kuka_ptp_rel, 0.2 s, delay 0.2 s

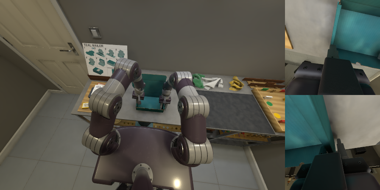R joints -6 60 27 70 4 47 4, 400 -140 33, -42 0 -91, -1 -100 0, 30. L joints -18 43 28 91 -13 23 30, 418 93 88, -4 11 -99, -1 -99 -11, 0. Torso joints 786. Base. Head 6 58. Camera 9 6 858, 53 6 -85, 10 -99 0

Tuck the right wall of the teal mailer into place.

; hold
